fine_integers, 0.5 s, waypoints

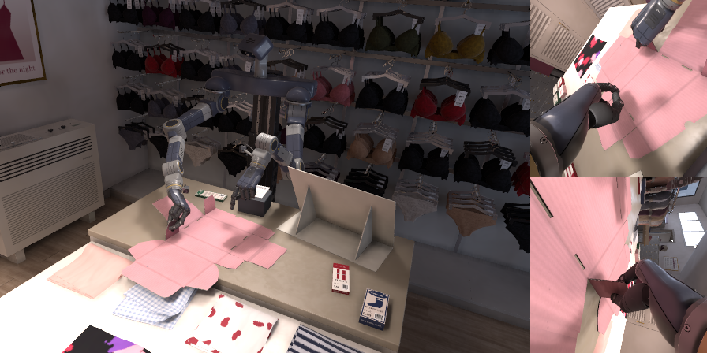R 773 -73 49, 69 -16 -71, 22 97 0, 0, tips 16 38 124, 26 49 125, 8 51 124, -10 40 59, -21 40 54. L 622 164 136, -4 9 -100, -93 36 7, 0, tips 33 -78 94, 29 -109 121, 6 -40 64, -10 -37 59, -22 -38 55. Base. Camera 1813 570 820, -88 -25 -41, -30 95 7
77301,-7289,4861,2676,23438,-1090,0,1623,3797,12375,2626,4911,12538,849,5075,12436,-960,4024,5880,-2117,3963,5372,62175,16389,13630,-17553,25823,1526,0,3296,-7829,9398,2895,-10948,12147,572,-3995,6353,-998,-3741,5854,-2196,-3762,5461,0,0,0

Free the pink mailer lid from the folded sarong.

77195,-7377,4929,2663,23442,-1107,8,1831,6516,11098,1907,3594,11864,531,3978,11811,-1010,4167,5635,-2127,4088,5135,62175,16378,13627,-17550,25817,1539,12,3309,-7891,9422,2918,-10899,12174,569,-3996,6344,-999,-3726,5844,-2173,-3767,5460,3,5,-1
